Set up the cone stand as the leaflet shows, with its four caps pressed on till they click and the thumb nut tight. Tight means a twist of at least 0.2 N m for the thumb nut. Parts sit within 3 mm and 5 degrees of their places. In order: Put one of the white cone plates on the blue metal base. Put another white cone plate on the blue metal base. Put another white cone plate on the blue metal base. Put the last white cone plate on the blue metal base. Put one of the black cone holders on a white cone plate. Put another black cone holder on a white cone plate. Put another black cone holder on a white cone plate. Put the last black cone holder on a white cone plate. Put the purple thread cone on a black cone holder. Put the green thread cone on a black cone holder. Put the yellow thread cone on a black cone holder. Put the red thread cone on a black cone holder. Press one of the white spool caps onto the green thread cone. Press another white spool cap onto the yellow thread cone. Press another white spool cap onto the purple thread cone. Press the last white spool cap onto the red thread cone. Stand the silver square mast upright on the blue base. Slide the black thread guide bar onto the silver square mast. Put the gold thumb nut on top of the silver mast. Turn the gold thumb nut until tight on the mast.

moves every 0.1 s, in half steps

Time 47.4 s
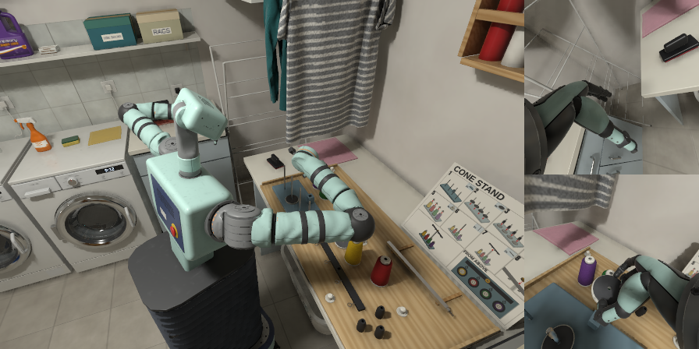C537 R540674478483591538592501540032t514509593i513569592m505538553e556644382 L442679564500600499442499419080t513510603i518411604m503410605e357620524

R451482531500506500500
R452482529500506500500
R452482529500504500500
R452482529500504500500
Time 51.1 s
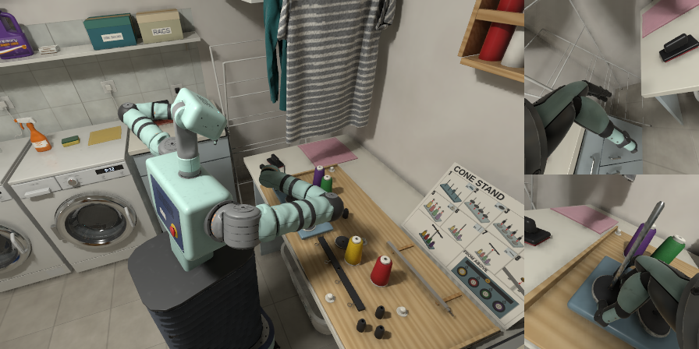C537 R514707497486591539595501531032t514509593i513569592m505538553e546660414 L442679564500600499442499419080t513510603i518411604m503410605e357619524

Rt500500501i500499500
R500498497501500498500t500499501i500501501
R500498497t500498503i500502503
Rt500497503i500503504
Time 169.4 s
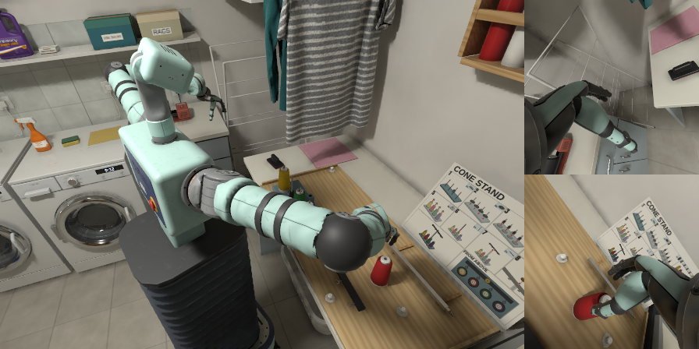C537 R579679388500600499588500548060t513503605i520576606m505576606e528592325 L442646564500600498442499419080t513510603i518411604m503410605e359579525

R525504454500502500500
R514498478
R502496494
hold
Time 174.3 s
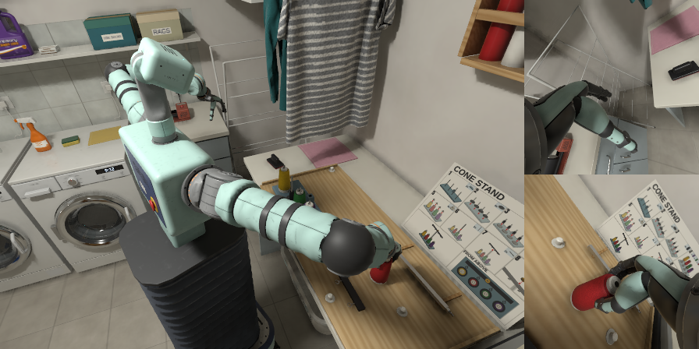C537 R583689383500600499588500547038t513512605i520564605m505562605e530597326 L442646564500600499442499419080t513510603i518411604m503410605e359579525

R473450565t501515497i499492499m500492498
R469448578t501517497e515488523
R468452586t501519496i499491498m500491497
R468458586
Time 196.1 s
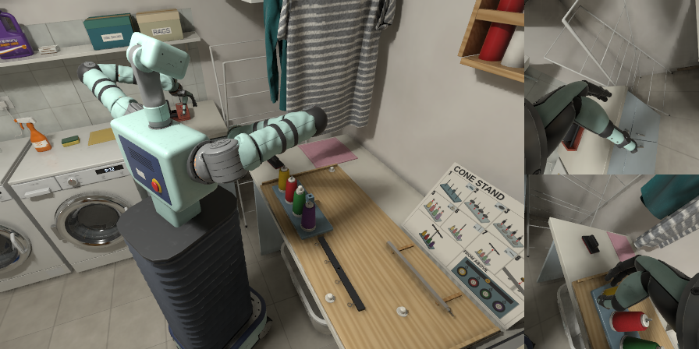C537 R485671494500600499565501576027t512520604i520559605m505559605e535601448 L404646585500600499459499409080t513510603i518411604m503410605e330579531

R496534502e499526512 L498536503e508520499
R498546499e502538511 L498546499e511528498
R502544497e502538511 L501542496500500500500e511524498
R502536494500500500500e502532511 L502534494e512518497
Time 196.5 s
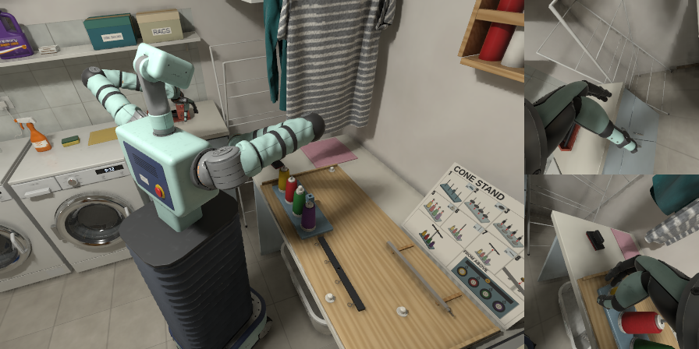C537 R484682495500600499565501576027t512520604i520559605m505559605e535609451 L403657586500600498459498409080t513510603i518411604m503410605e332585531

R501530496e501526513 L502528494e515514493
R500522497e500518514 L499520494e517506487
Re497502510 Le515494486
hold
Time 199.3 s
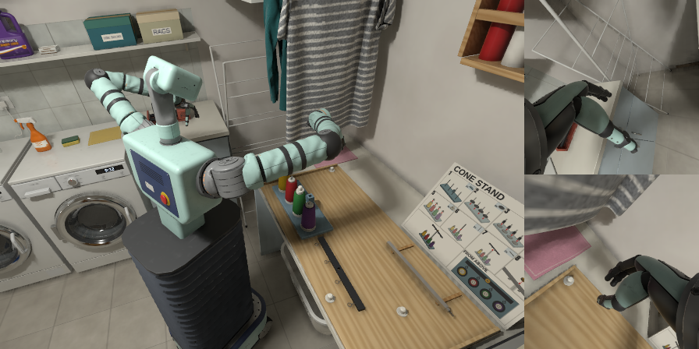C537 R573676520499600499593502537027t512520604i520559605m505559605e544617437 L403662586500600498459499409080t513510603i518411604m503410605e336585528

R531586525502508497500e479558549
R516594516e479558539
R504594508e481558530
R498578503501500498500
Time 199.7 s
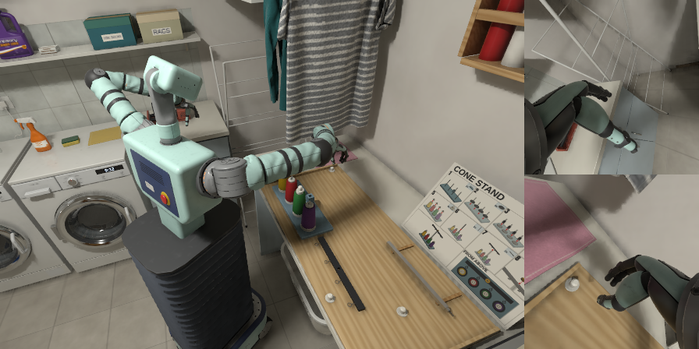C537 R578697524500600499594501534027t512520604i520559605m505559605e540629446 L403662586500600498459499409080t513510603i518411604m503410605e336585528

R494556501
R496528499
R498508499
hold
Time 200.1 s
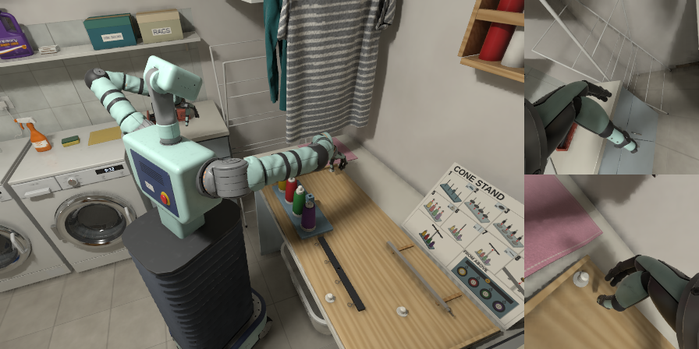C537 R578704524500600499594500534027t512520604i520559605m505559605e538634447 L403662586500600498459499409080t513510603i518411604m503410605e336585528

hold
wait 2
R497496498
hold
R498496499
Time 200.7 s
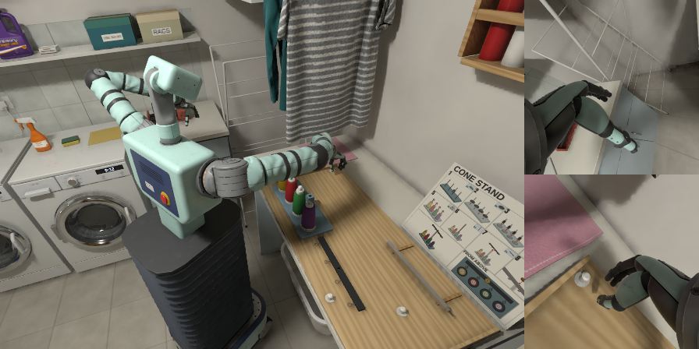C537 R578704524500600499594500534027t512520604i520559605m505559605e538634448 L403662586500600498459498409080t513510603i518411604m503410605e336585528

hold
hold
hold
R493500513
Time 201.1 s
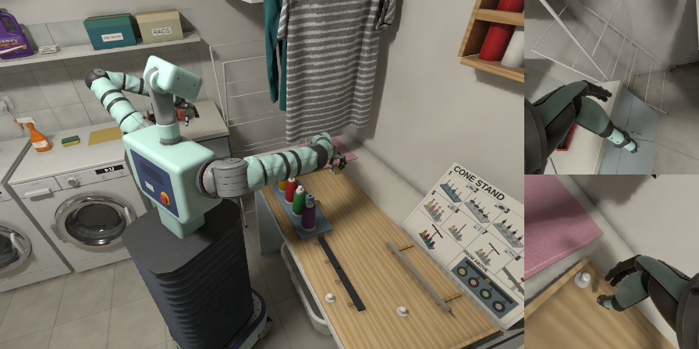C537 R577704525500600499594500534027t512520604i520559605m505559605e538634448 L403662586500600498459499409080t513510603i518411604m503410605e336585528

R489502529
R489508536
R488516538
R492520521
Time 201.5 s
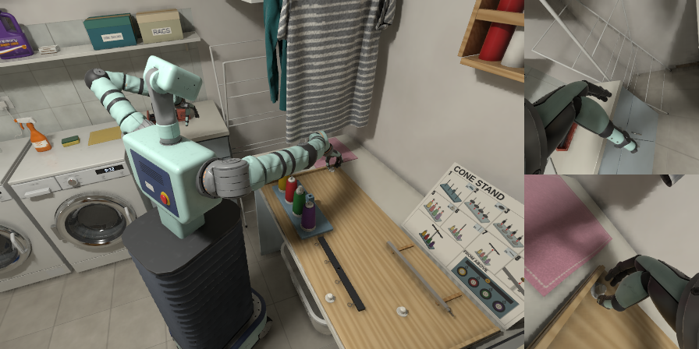C537 R575707533500600499594501534027t512520604i520559605m505559605e531639457 L403662586500600498459499409080t513510603i518411604m503410605e336585528

R498520503
R501512496
R499502494
hold
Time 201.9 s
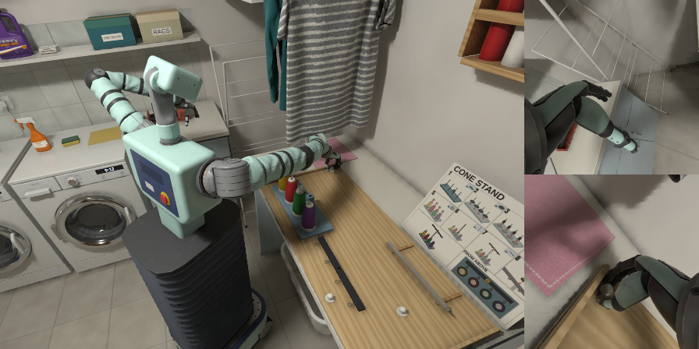C537 R575710533500600499594500534027t512520604i520559605m505559605e528641459 L403662586500600498459499409080t513510603i518411604m503410605e336585528

hold
Rt500503500i500498500m500498500
Rt500505500i500496500m500496500
R500496497i500496500
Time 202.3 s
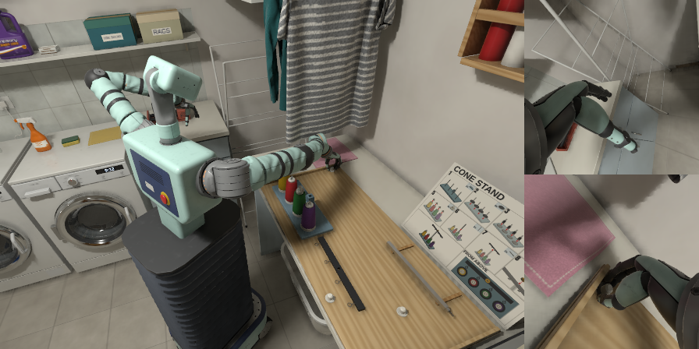C537 R575710534500600499594500534021t513523604i520557605m505557605e528641459 L403662586500600498459498409080t513510603i518411604m503410605e336585528

Rt500504500i500496500m500496500
R500498497t500503500i500496500m500496500
Rt500503500i500496500m500496500
Rt500503500i500496500m500496500
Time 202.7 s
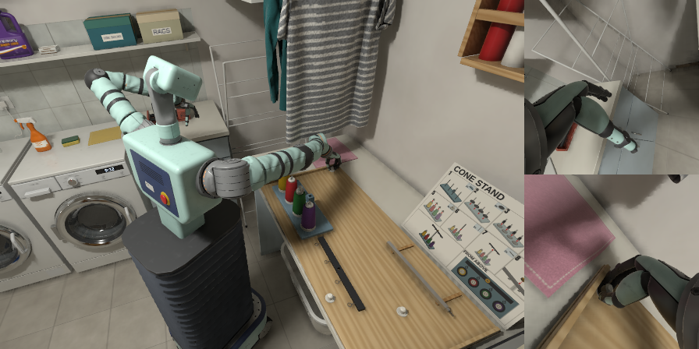C537 R575710534500600499594500534014t513526604i520552605m505552605e528641459 L403662586500600498459499409080t513510603i518411604m503410605e336585528

Rt500498500i500495500m500501500
Rt500498500i500495500
Rt500503499i499499499m500499500
Rt501507499i499499499m500497500
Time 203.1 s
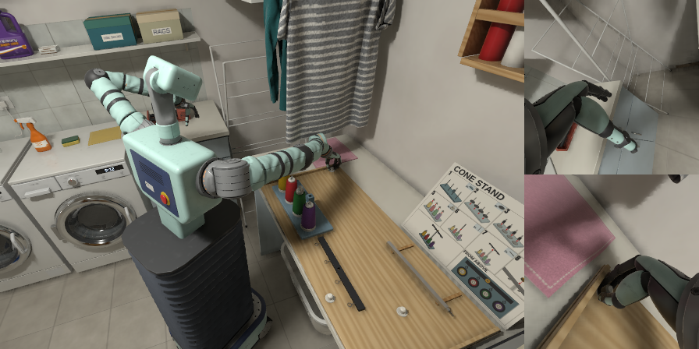C537 R575710534500600499594500534014t512525604i520549605m505553605e528641459 L403662586500600498459498409080t513510603i518411604m503410605e336585528

Rt501505499i499501499m500498500
Rt500505499
Rt500503499i500498499
Rm500499499
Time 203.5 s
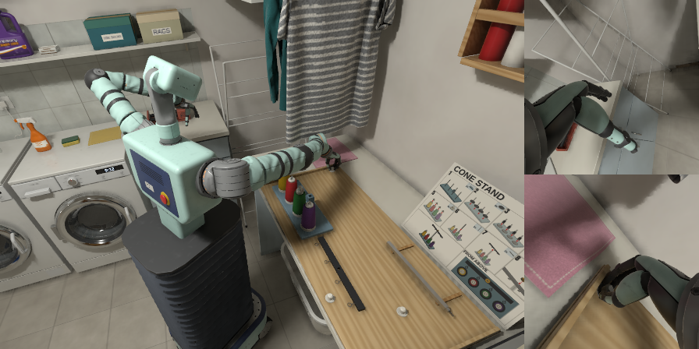C537 R575710534500600499594500534011t513527604i520551605m505551605e528641459 L403662586500600498459499409080t513510603i518411604m503410605e336585528

Rt500504499m500498499
Rt500504499
hold
Rt500504499
Rm500497499
Ri499499500
hold
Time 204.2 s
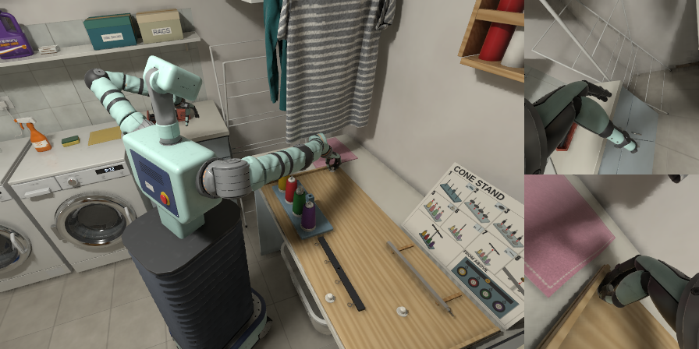C537 R575710534500600499594500534010t513528604i520549604m505551605e528641459 L403662586500600498459499409080t513510603i518411604m503410605e336585528

Rt500505499
R499496494
Ri500498500
hold
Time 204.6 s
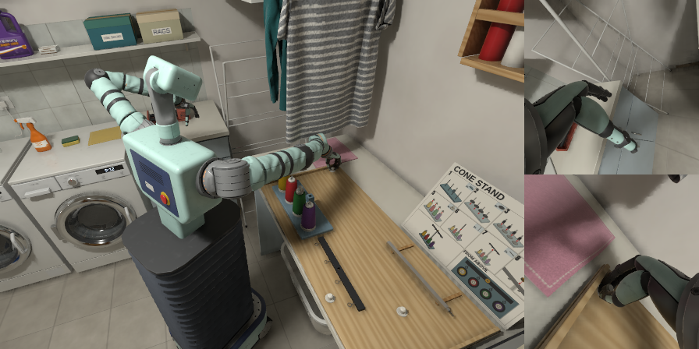C537 R575710534500600499594500534009t513528604i519549605m505551605e528641459 L403662586500600498459498409080t513510603i518411604m503410605e336585528

hold
hold
Rt500504499
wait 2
R499490494
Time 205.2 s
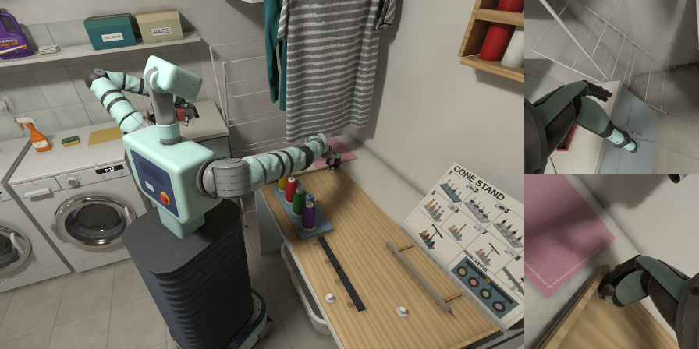C537 R575710533500600499594500534009t513528604i520549605m505551605e528641459 L403662586500600498459498409080t513510603i518411604m503410605e336585528

R499480492
R504476481
R509474467
R512470452
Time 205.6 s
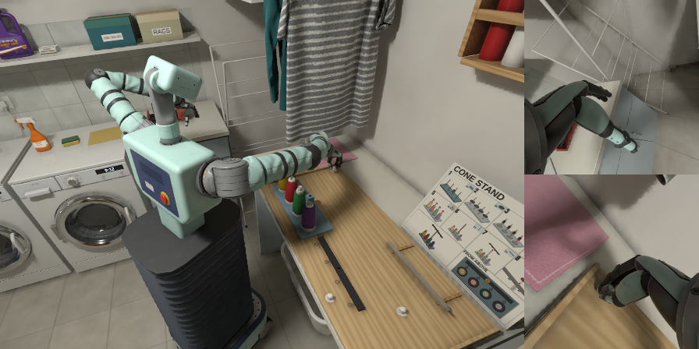C537 R576705529501600499594500534009t513528604i520549605m505551605e534637453 L403662586500600498459498409080t513510603i518411604m503410605e336585528

R512468445e541464446
R495470452t499506498i500498499m500496499e534464453
R470472459499498502500i500497499e527466455
R451464452499496502500
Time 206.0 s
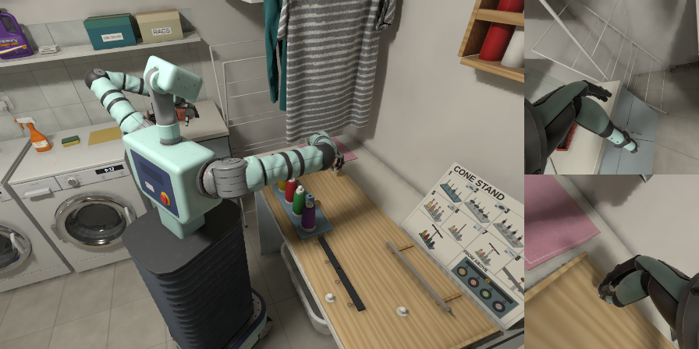C537 R573699519501600500594500535009t512528604i520548605m505551605e542629442 L403662586500600498459498409080t513510603i518411604m503410605e336585528

R437452440499494502500
R430450433499494502500
R427450433499494502500
R421450441498492503500
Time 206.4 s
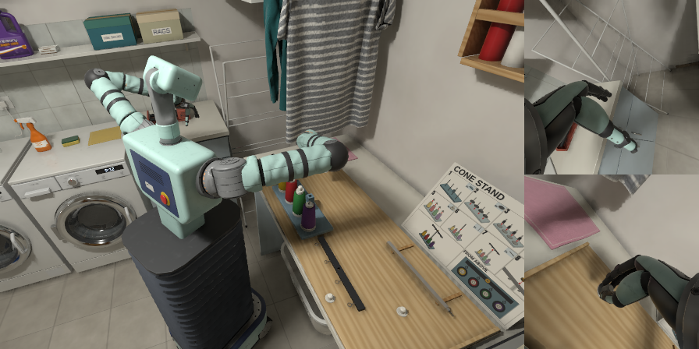C537 R557689505501600500592499540008t512528604i520548605m505551605e548619426 L403662586500600498459499409080t513510603i518411604m503410605e336585528

R419450452498492503500e504458464
R416448462499492502500e497454483
R412448472499492502500e496456492
R405448481498494503500
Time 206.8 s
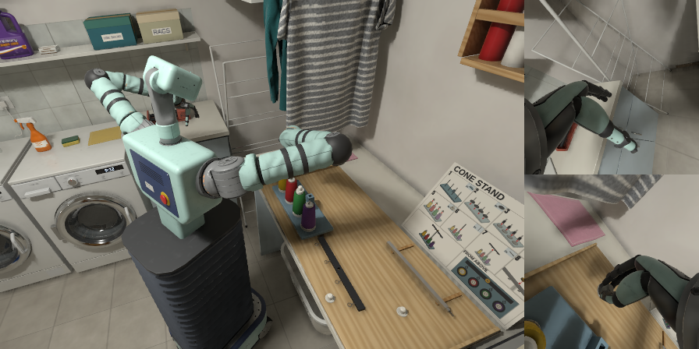C537 R538678497501600500589499545008t512528604i520548605m505551605e548610420 L403662586500600498459498409080t513510603i518411604m503410605e336585528

R403450487498494503500t501506498
R403454492497494500500
R407460495497494500500
R430482499
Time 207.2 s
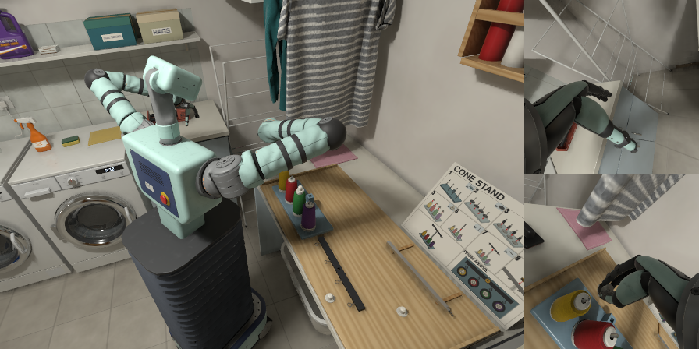C537 R520669496501600500587500549008t513528604i520548605m505551605e544601427 L403662586500600498459499409080t513510603i518411604m503410605e336585528

R455502497499498502500
R478506496t500505499
Rt500503500i499499500m500497499
R500498497
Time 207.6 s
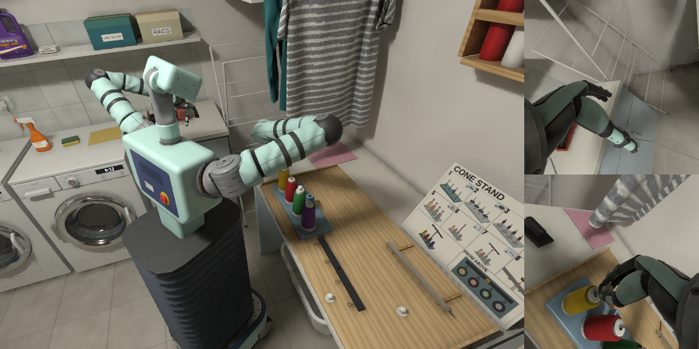C537 R514670496500600499587500549009t512528604i520548605m505551605e543600432 L403662586500600498459498409080t513510603i518411604m503410605e336585528

Rt500504499
hold
hold
R500498500
hold
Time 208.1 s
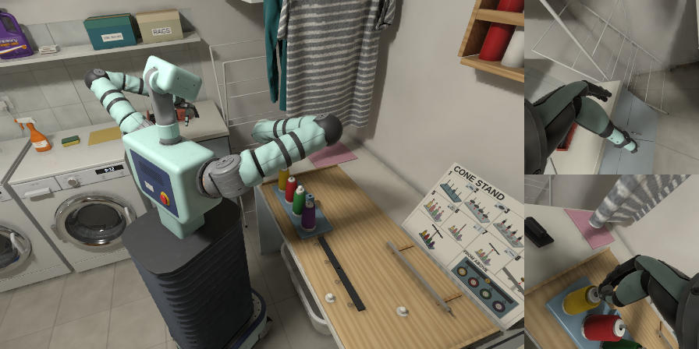C537 R514670496500600499587500549009t512528604i519548605m505551605e543600432 L403662586500600498459499409080t513510603i518411604m503410605e336585528

hold
hold
R501500496
R499506494
R498508496
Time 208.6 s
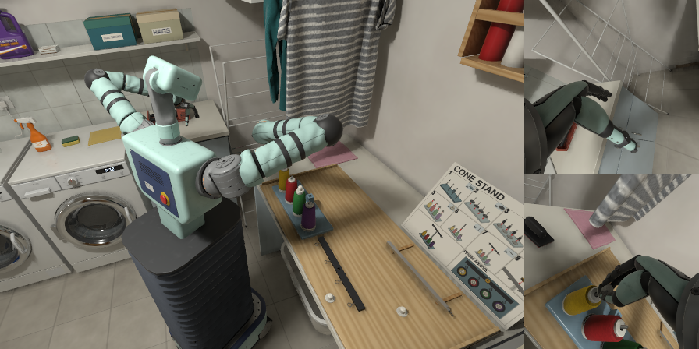C537 R514671496500600499587500549009t512528604i519548605m505551605e543601432 L403662586500600498459499409080t513510603i518411604m503410605e336585528

R498508499
R500506497
R500506497
R500508497
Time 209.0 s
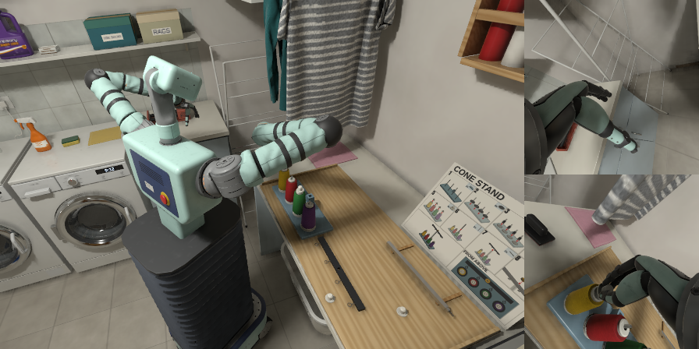C537 R514673496500600499587500549009t512528604i519548605m505551605e543602433 L403662586500600498459499409080t513510603i518411604m503410605e336585528

R501508496
R501504496
R500500497
hold
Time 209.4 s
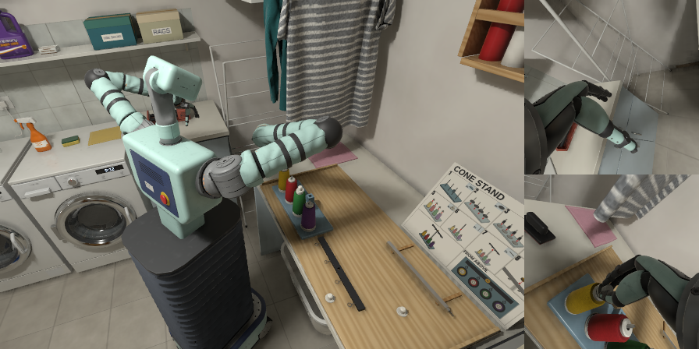C537 R514675496500600499587500549009t512528604i519548605m505551605e543603433 L403662586500600498459499409080t513510603i518411604m503410605e336585528

hold
R500502497
R501506498
R501508498
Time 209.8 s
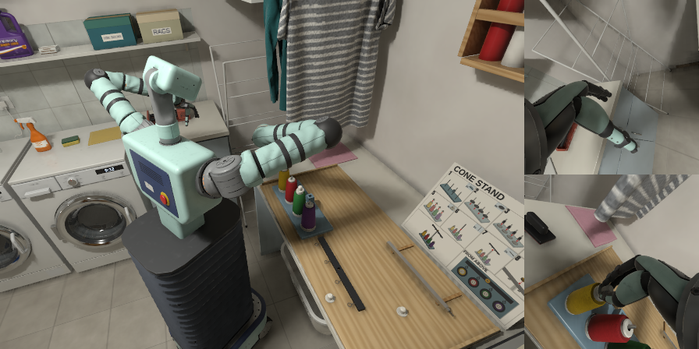C537 R514675496500600499587500549009t512527604i519548605m505550605e543604434 L403662586500600498459499409080t513510603i518411604m503410605e336585528

R501514498t501506498
R501516498
R502518497t501508498i500499499m500497499
Rt501507499m500498500
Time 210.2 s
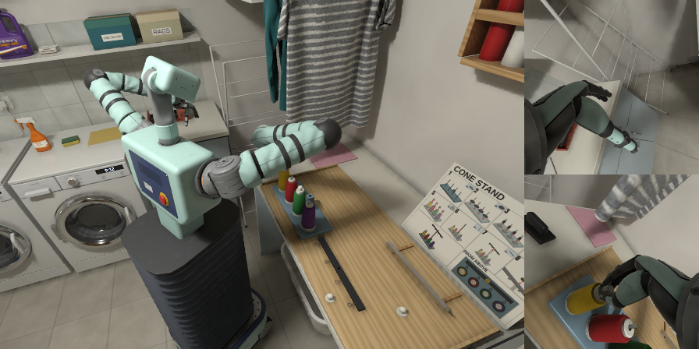C537 R514676496500600500587500550009t512528604i519548604m505550604e543604434 L403662586501600498459499409080t513510603i518411604m503410605e336585528

Rt501508498m500498499
R502510497
R502504497
R502500497
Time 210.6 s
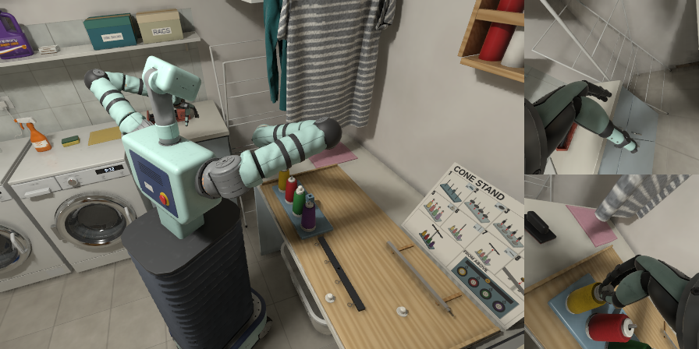C537 R514676496500600499587501550009t512528604i519548604m505551604e543604433 L403662586500600498459499409080t513510603i518411604m503410605e336585528

R501496498
hold
hold
hold
Rt501506499i500499500
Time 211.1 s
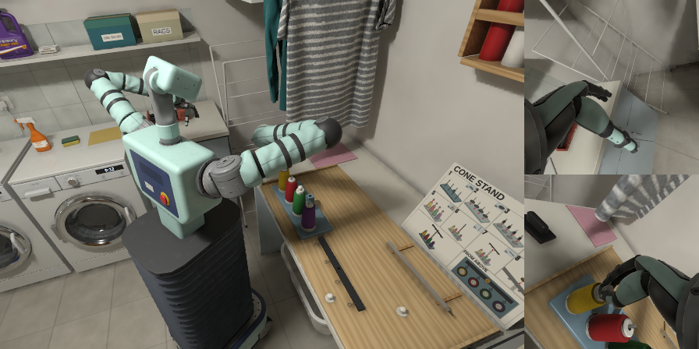C537 R514675496500600499587501549009t512527604i519548604m505551605e543604434 L403662586500600498459499409080t513510603i518411604m503410605e336585528

Rt500502500m500499500
Rt500499500i500501500m500501500
Rt500499500i500502500
Rt500498500i500503500m500502500
Rt500498500i500503500m500503500
Rt500494499i500506500m500506500
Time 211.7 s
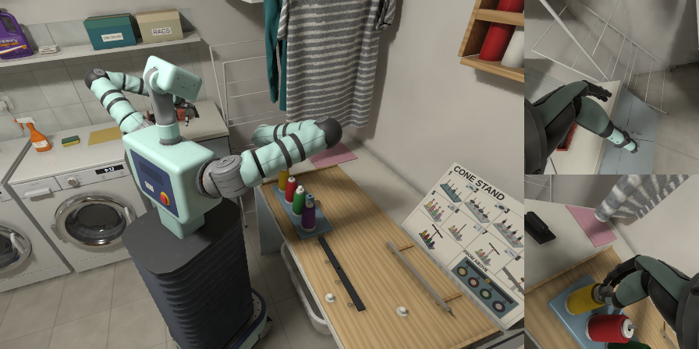C537 R514675496500600499587500549015t512525604i519551604m505554605e543604434 L403662586500600498459499409080t513510603i518411604m503410605e336585528

Rt500495500i500507501m500506500
Ri500506501
Ri500504501
R501494496t501499500
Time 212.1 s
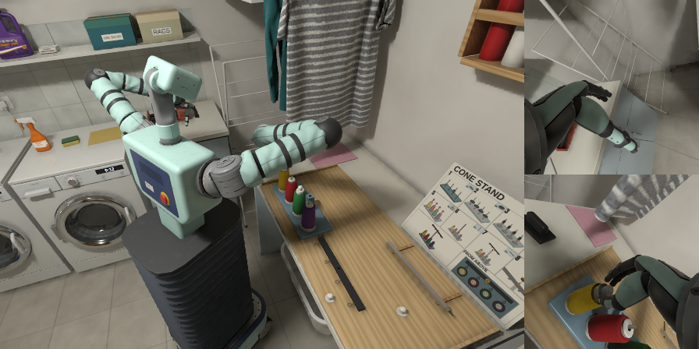C537 R514675496500600499587500549025t512520604i519558605m505559605e543604434 L403662586500600498459499409080t513510603i518411604m503410605e336585528

R501476496
R500456497
R500448497
R500452497
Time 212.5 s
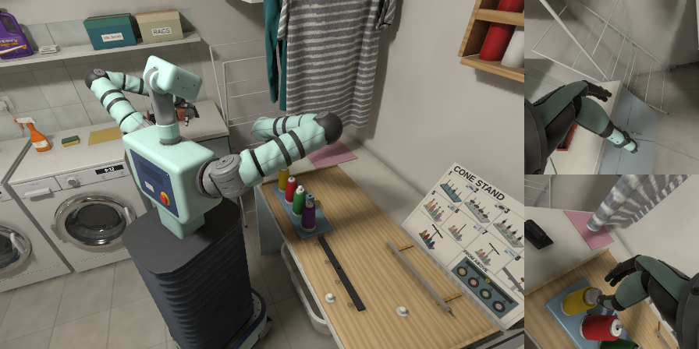C537 R514666496500600499587500550026t513520604i519558606m505559605e542599431 L403662586500600498459499409080t513510603i518411604m503410605e336585528

R500470497
hold
hold
hold
